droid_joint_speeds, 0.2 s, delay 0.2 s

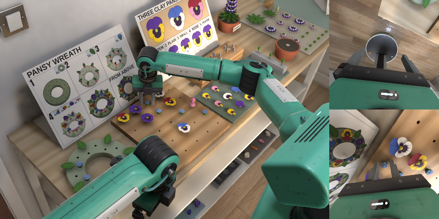R joints 67 50 -68 72 -105 89 -105, 685 -436 41, 0 1 -100, -82 -57 -1, 32. L joints 93 21 -78 128 -80 99 -72, 359 21 232, -1 0 -100, 0 -100 0, 110. Torso joints 580. Base. Camera 144 382 1019, 34 -60 -72, -85 -53 4

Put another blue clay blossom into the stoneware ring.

[-0.01, 0.02, 0.00, 0.01, 0.00, -0.01, 0.00, 1.00, 0.00, 0.00, 0.00, 0.00, 0.00, 0.00, 0.00, 0.00, 0.000, 0.000, 0.000, 0.00]
